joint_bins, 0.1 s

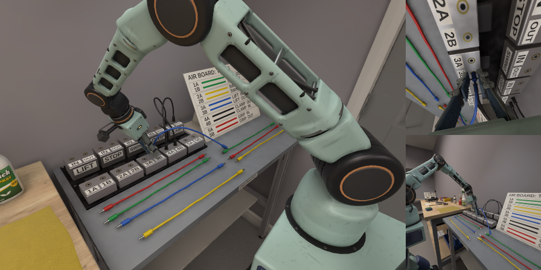R joints -32 47 -25 89 -10 54 108, 569 18 69, 1 -45 -89, 100 3 0, 20. Torso joints 369. Base. Camera 42 395 518, 53 -67 -52, -77 -64 4

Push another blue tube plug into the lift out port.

127 127 128 128 128 129 128 48 128 128 128 128
